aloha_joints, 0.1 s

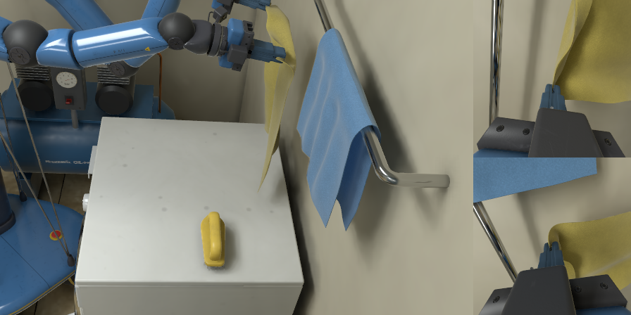R joints -39 74 36 11 -31 79, 755 363 486, 70 70 -18, -13 -13 -98, 2. L joints 30 34 126 -3 -80 -87, 591 520 485, 83 53 -17, -12 -12 -98, 2. Torso joints 704. Camera 1271 -488 1109, -41 60 -69, 75 65 12
[0.516, 0.589, 2.204, -0.057, -1.393, -1.516, 0.03, -0.684, 1.295, 0.622, 0.195, -0.536, 1.384, 0.02, 0.704]

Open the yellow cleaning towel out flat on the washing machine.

[0.502, 0.559, 2.268, -0.065, -1.491, -1.495, 0.00, -0.681, 1.194, 0.831, 0.156, -0.706, 1.427, 0.00, 0.704]
